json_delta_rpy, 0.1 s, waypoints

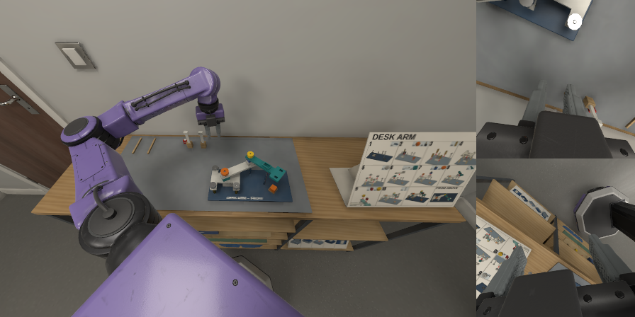R 391 -335 301, 0 0 -100, -99 11 0, 94. L 452 386 176, 0 -1 -100, -71 70 0, 28. Base. Head 34 52. Camera 113 42 618, 52 34 -78, 56 -83 0

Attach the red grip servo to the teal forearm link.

{"right": {"position": {"x": 0.0, "y": -0.2, "z": -0.1}, "rotation": {"roll": 0.1, "pitch": 0.1, "yaw": 0.9}}, "left": {"position": {"x": -1.7, "y": 29.9, "z": -4.1}, "rotation": {"roll": 0.5, "pitch": 0.1, "yaw": 21.5}}, "base": {"forward": 1.0, "left": 0.0, "turn_left": 0.0}, "head": {"pan": -0.4, "tilt": -0.1}}
